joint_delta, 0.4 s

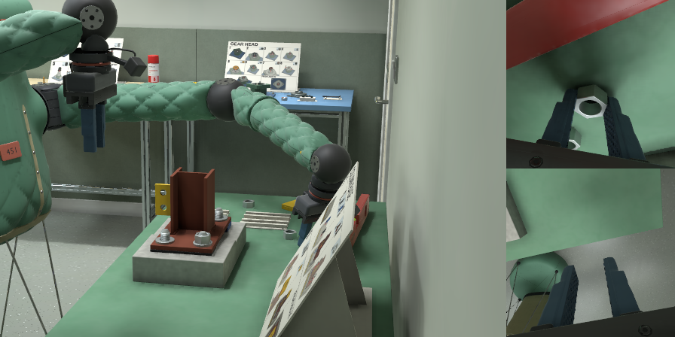R joints 125 71 -99 103 -73 111 26, 658 -520 335, 0 0 -100, 14 -99 0, 28. L joints 96 10 -104 60 -75 99 12, 923 -12 20, -25 18 -95, -60 -80 0, 29. Torso joints 553. Camera 1267 -1611 602, -28 93 -24, 96 29 2

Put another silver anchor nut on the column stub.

L507501503500503508500471
